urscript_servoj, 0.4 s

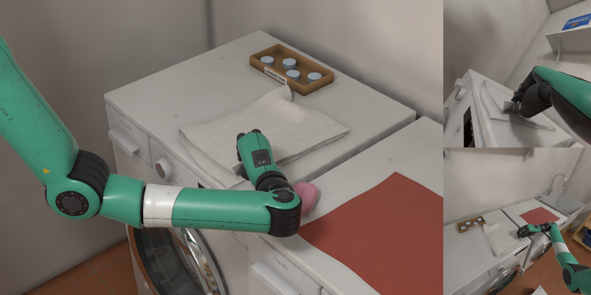R joints 42 18 69 83 -101 -95, 584 -120 51, 37 63 -68, 34 59 73, 0, tips 22 44 155, 30 63 155, 6 66 155. Camera -152 -1028 962, 48 64 -60, 79 -62 -4
servoj([0.7294, 0.3085, 1.2033, 1.4503, -1.7673, -1.6545])
rq_move(254)
set_thumb([0.022, 0.044, 0.155])
set_index([0.030, 0.063, 0.155])
set_middle([0.006, 0.066, 0.155])

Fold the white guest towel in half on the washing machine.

rq_move(255)
set_thumb([0.025, 0.082, 0.140])
set_index([0.028, 0.040, 0.145])
set_middle([0.007, 0.056, 0.149])
